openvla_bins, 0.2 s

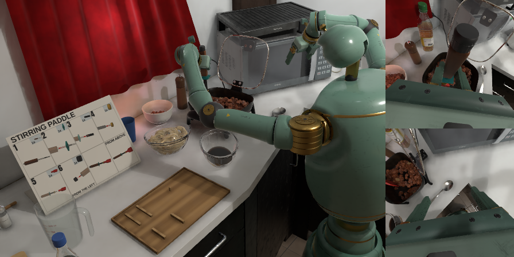R 452 -298 1620, -14 53 84, 91 -26 32, 98. L 48 -265 1634, 34 7 94, 93 10 -35, 26. Base. Camera 1801, -8 -86 -51

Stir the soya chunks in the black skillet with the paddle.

128 128 128 128 128 128 228 129 128 128 131 151 142 0 128 128 128
